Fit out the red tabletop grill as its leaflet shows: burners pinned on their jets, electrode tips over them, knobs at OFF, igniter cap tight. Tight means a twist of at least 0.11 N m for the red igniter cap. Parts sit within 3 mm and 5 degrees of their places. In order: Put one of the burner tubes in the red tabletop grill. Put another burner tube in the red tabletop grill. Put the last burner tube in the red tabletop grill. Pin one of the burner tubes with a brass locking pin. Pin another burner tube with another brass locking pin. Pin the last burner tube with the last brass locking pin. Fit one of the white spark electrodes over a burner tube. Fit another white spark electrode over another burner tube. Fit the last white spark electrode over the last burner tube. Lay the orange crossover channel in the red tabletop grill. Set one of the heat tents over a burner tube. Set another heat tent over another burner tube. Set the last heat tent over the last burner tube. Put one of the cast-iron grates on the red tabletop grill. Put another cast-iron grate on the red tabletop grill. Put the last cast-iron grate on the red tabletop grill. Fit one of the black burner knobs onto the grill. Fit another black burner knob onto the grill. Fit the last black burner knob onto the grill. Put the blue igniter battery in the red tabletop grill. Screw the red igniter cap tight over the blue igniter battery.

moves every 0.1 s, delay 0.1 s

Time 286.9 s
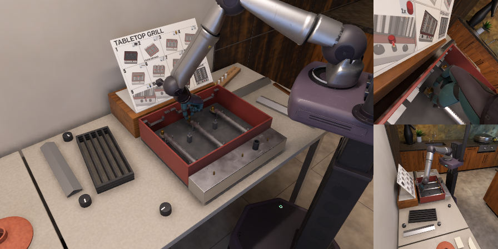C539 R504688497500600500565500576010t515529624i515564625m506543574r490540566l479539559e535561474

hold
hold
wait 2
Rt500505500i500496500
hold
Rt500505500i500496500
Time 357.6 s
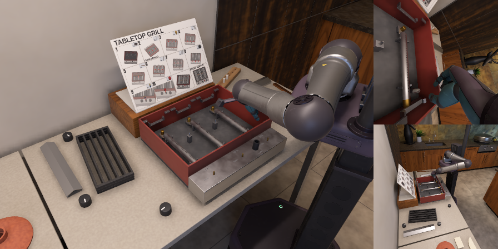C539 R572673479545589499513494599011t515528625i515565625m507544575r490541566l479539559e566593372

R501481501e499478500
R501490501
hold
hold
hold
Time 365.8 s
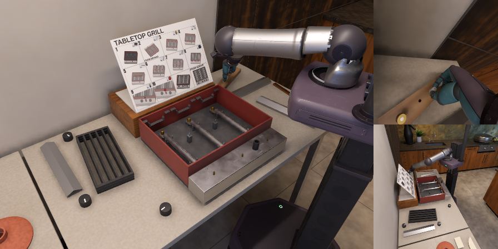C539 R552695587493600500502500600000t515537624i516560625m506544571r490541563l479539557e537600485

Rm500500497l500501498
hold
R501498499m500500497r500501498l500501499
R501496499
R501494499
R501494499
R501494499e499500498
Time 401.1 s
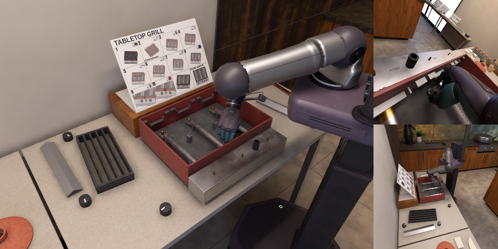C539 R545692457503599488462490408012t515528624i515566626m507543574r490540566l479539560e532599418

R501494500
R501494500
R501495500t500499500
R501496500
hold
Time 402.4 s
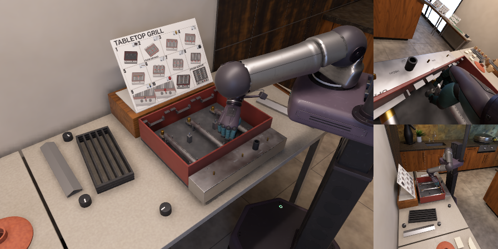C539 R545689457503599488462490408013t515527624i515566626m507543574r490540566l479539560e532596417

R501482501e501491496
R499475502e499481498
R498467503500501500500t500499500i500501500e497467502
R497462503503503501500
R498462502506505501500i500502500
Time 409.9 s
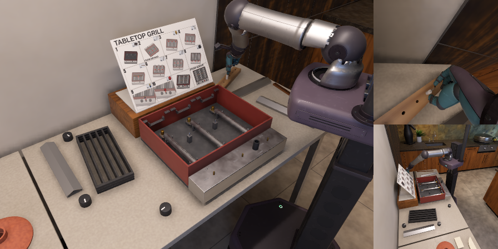C539 R557688595493600500503500600015t515525624i515568626m507543574r490540566l479539560e546582500

R501503499
R501506499
R501509499
R500510499
R500510499
R500510499
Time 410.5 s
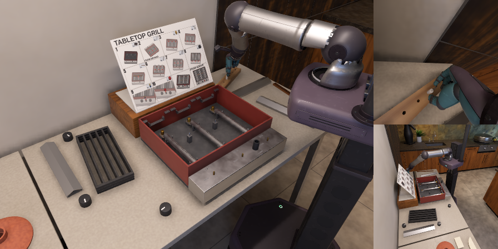C539 R557692595493600500503501600015t515525624i515568626m507543574r490540566l479539560e546585501

R501509499
R501507499
R501505499
hold
hold
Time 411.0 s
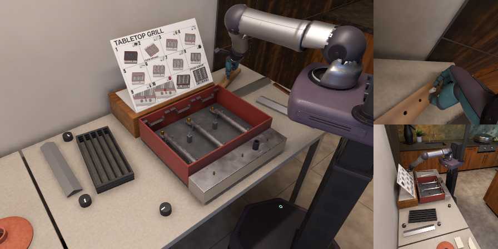C539 R557695595493600500503501600015t515525624i515568626m507543574r490540566l479539560e547587501

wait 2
Rt500505500i500494500
hold
Ri500494500
Rt500504500i501494500
Rt500503500i501494500
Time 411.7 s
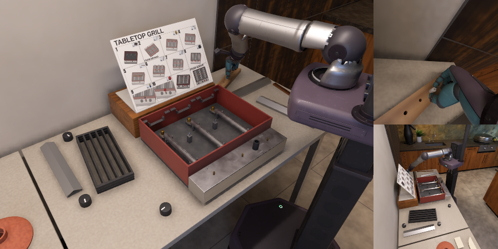C539 R557695595493600500503500600008t515530624i515562626m507543574r490540566l479539560e547587501

Rt500503500i501494500
Rt500504500i501494499
Rt499500500i500497499
Rt500504499i500494498m500500499r500500499l500500499
Rt500505498m500500497r500500497l500500498
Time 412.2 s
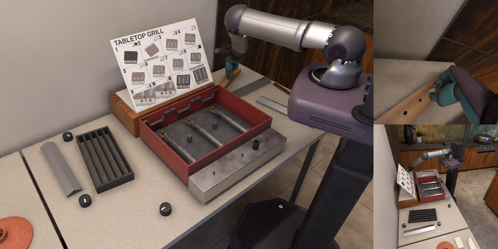C539 R557695595493600500503500600003t515532625i516557626m507543574r490540566l479539560e547587501

Rt501507498i501494498l500500497
Rm500500497r500500497
Rt501505499m500500497r500500497l501501498
Rm500500497l500501498
hold
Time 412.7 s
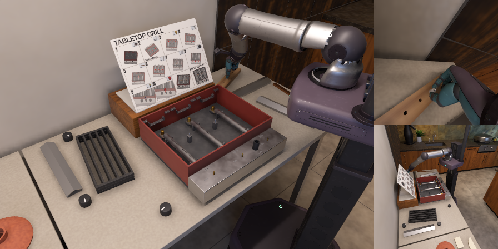C539 R557695595493600500503500600002t515533624i516556626m507543570r490540562l479539556e547587501

Rm500500498r500501499l500501498
hold
R500496499
R500493500e498498497
R500490500
R501489500
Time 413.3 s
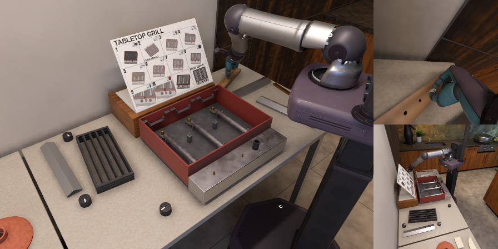C539 R557694595493600500503500600003t515532624i516556626m507544567r490541560l479541554e546587501

R502488499
R502488499
R502488499
R502489499
R501490499
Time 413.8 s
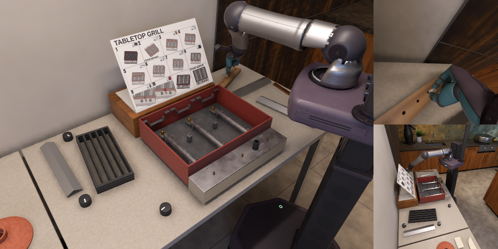C539 R557690595493600500503500600002t515532624i516556626m507544567r490541560l479541554e546584500

R500491499
hold
hold
R501498499
hold
hold
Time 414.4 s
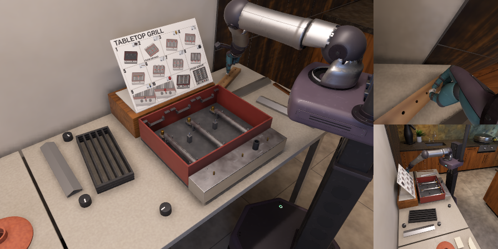C539 R557687595493600500503500600002t515532624i516556626m507544567r490541560l479541554e545582500

R503490497
R504480495
R505472494
R505469490500498500500
R507468479500493500500e491477483
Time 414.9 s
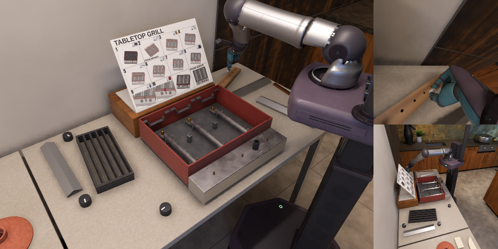C539 R558680594493600500502500600002t515532624i516556626m507544567r490541560l479541554e545576498

R509466467500487499500e487477475
R511464457501481498500e485478470
R511464453501479498500e487477470
R512464452500478498500e490476471
R511465452500478499500e493476474
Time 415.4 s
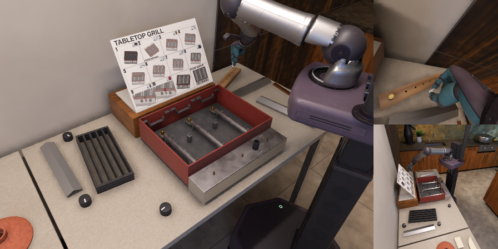C539 R562666578496600500479500598002t515533624i516556625m507544567r490541560l479541554e539566487

R507474452500478499500
R503484453500478499500
R498493454500478499500
R495496455500478500500
R495497455500478500500
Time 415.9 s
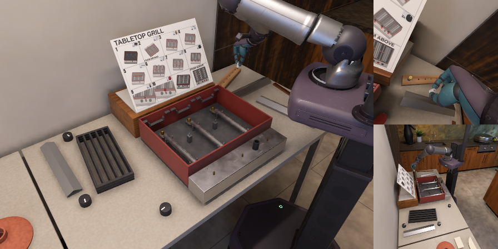C539 R563659561498600499454500589002t515533624i516556625m507544567r490541560l479541554e537561479

R495498456500478500500
R496499456500478500500e494500485
R495500456500478500500
R495500456500478500500
R494501455500478500500t500506498i500496499
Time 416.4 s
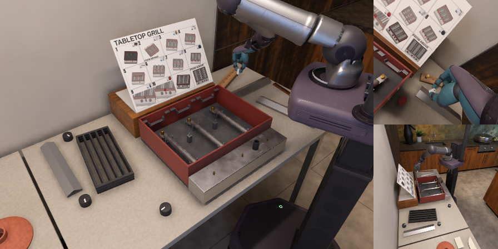C539 R560659544498600499429499570002t515533624i516556625m507544567r490541560l479541554e535560472

R495501456500478500500
R496500456500478499500
R497499456500478499500i501494498e495501483
R496498456500478500500e495501481
R496499456500478500500e495502480
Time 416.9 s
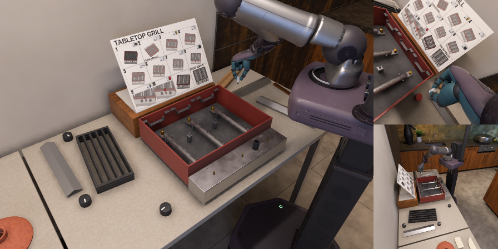C539 R558659526500600500411500545002t515534624i516557626m507544567r490541560l479541554e533560466

R496499456500479500500e496501479
R496499456500479500500e496500478
R495499457499478500500e496500476
R491500458499478499500
R486500459499479499500
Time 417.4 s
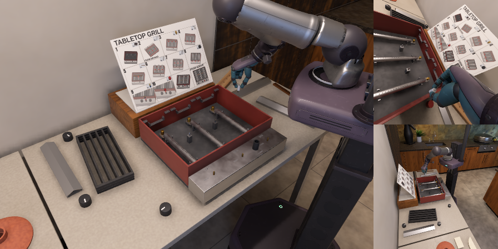C539 R555659506500600500401500514002t515533624i516556626m507544567r490541560l479541554e531560454

R483499460500479499500
R483500463500480499500
R488500474500486499500
R494500486
R499500495499497500500
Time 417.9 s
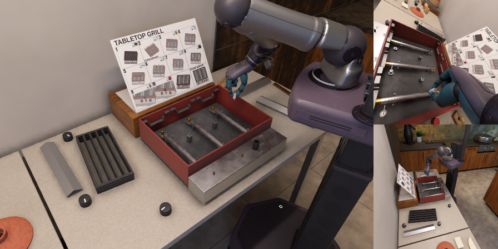C539 R549659494502600501400502491002t515533624i516556626m507544567r490541560l479541554e531558443

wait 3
R501499500
hold
R501499501
hold
hold
R495499489500494499500e500501486
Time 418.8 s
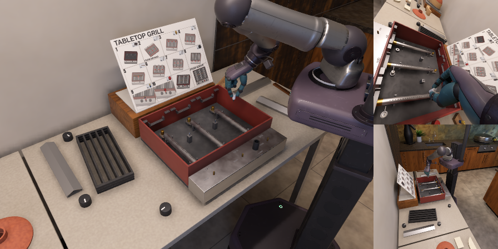C539 R549659493502600500401502489002t515533624i516556626m507544567r490541560l479541554e531558442

R488500477500487499500e502499474
R483500467500482499500e504498464
R481501463500480499500
R481501462500479499500
R481501462500479498500
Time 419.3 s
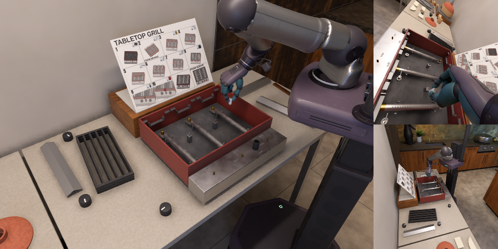C539 R543659483503600501404503471002t515533624i516556626m507544567r490541560l479541554e532558433

R482500461500479498500e512495462
R481500461500479499500e513495462
R481499460499479499500e514496463
R481500460499479499500
R482500461499480498500
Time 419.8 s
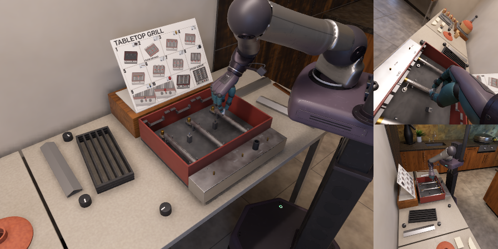C539 R535659467505600502417505444002t515533624i516556626m507544567r490541560l479541554e537555418

R482500462500480499500
R482500463500480499500e515498472
R481501462500479499500e515500472
R478507460501481497500e515505470
R476513458502483496500e516508469
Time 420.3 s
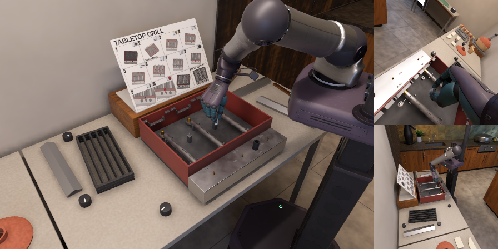C539 R527660452507600503436507423002t515533624i516556626m507544567r490541560l479541554e543554406

R473518456504485496500e516512469
R474520458504486496500e514514473
R481522469503490498500
R491523483
R500525493501498500500
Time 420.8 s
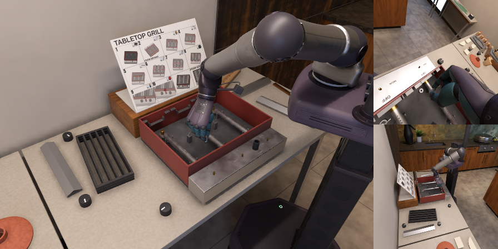C539 R517668437511599510453514413002t515533624i516556626m507544567r490541560l479541554e548558395

R503525497
R504526498e494519499
R504524498e494520499
R504522499
R503517499
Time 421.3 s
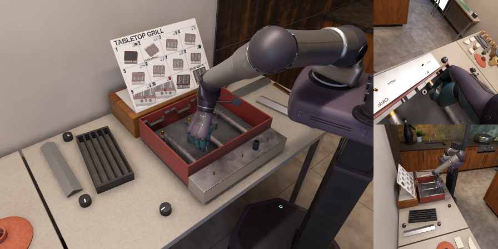C539 R517679435511599511454515412002t515533624i516556626m507544567r490541560l479541554e545567394

R503513500
R502509500
hold
R501503500
hold
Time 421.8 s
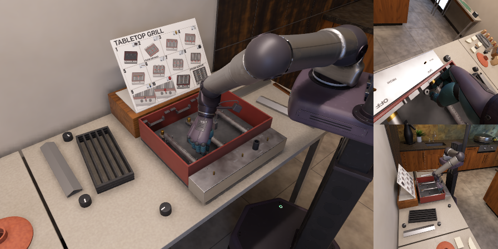C539 R518683435511599511454515413002t515533624i516556626m507544567r490541560l479541554e544569394

hold
hold
R501501501498501500500
R501502501497502500500
R501504502495502500500
R501504501495502500500
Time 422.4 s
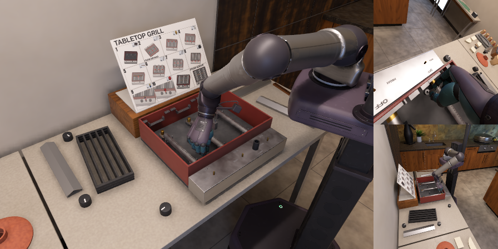C539 R517684435511599508453513413002t515533624i516556626m507544567r490541560l479541554e543570396

R501504502495503501500
R502504501495503501500
R502504501494503501500
R502504502495503500500
R501504501495502500500
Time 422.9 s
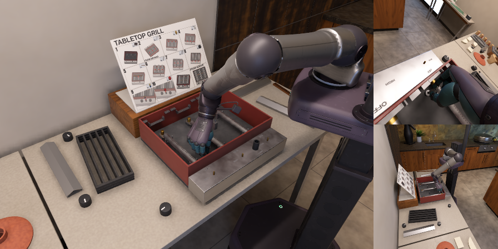C539 R518686435511599501450506414002t515533624i516556626m507544567r490541560l479541554e540572401

R501503501496502500500
hold
hold
hold
hold
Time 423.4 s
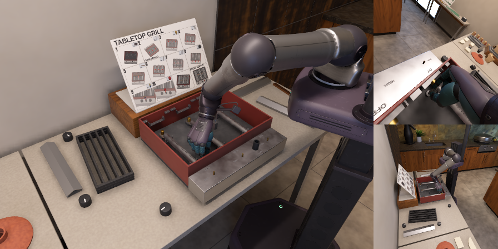C539 R517687435511599496448503415002t515533624i516556626m507544567r490541560l479541554e538573403

hold
R501500501
R502501501
R502502502
hold
R501502501
hold
R501501501
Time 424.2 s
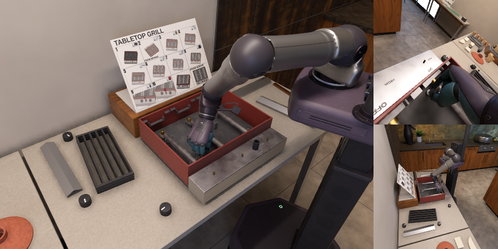C539 R518687435511599496448503415002t515533624i516556626m507544567r490541560l479541554e538574403

R501501501
hold
hold
hold
hold
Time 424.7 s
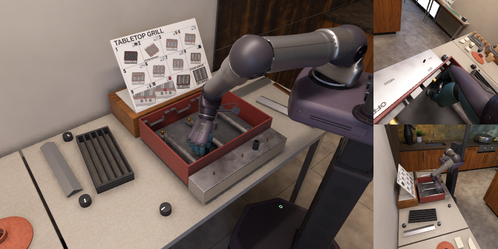C539 R517688436511599496448503415002t515533624i516556626m507544567r490541560l479541554e538574404

hold
R502501500
R502502500e501505498
R501503500
R501503500
R500503500
R501503500
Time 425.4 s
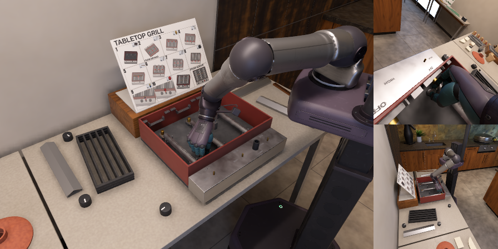C539 R517689435511599496448503415002t515533624i516556626m507544567r490541560l479541554e538575403

hold
R501501500
R501501500
hold
hold
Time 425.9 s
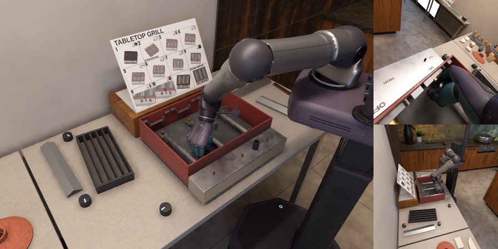C539 R517690435511599496448503415002t515533624i516556626m507544567r490541560l479541554e538576403

hold
hold
R502499501500497500500
R502499501500494500500
R502499501500492500500
R501499500500491500500
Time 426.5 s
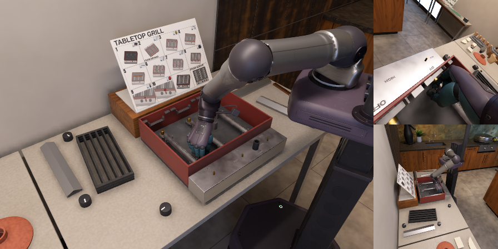C539 R518690435511599497451503413002t515533624i516556626m507544567r490541560l479541554e538576404

R501499500500491500500
R501499500500491500500
R502500500
R502501500500496500500
R502501500
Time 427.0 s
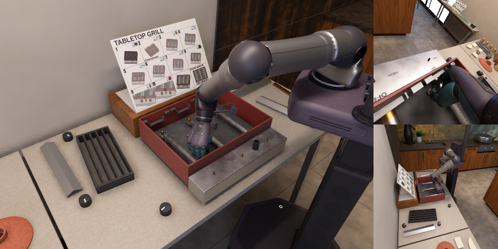C539 R518690435512599498461503408002t515533624i516556626m507544567r490541560l479541554e537578404

R501501500
R501501500
hold
hold
hold
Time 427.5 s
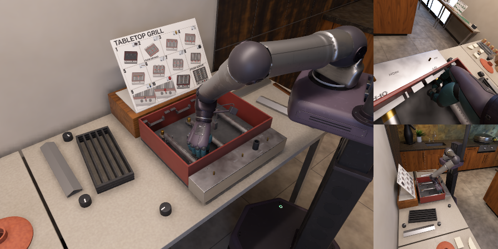C539 R518691435512599498462503408002t515533624i516556626m507544567r490541560l479541554e537578404

hold
R501501501t501509498i501491497m500501499r499501499
R501502501t502510498i502490497m500501498r499501498l500501498e500505499
R501503501m500500497r500501497e500506499
R502504500i502489497m500500497
R502505500r500501498l500500499
hold
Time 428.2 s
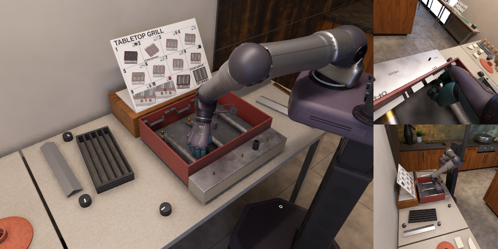C539 R518691435511599498462503408001t516534624i517555626m507544564r490542557l479542552e537579403

hold
R501504501
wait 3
R501501501t499510497i501491496m500501499l500500499
R501500501
R502499501
R502498501
